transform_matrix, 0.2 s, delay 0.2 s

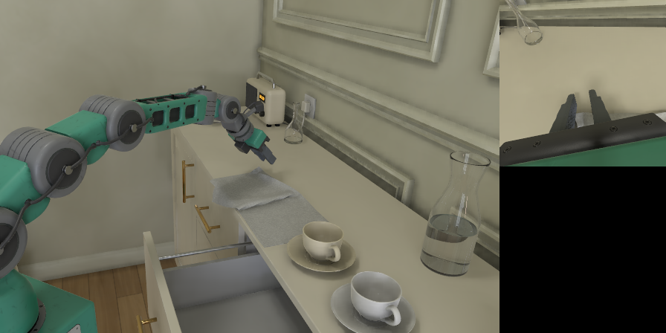R 887 -146 914, 65 -26 -71, -36 -93 1, 26. Camera -287 -602 1418, 84 37 -39, 42 -91 4
matrix: 0.669 -0.363 0.649 0.887 -0.252 -0.932 -0.261 -0.146 0.700 0.011 -0.714 0.914; gripper: 0.026

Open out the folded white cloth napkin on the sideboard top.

matrix: 0.852 -0.163 0.498 0.841 -0.138 -0.987 -0.087 -0.127 0.506 0.005 -0.863 0.914
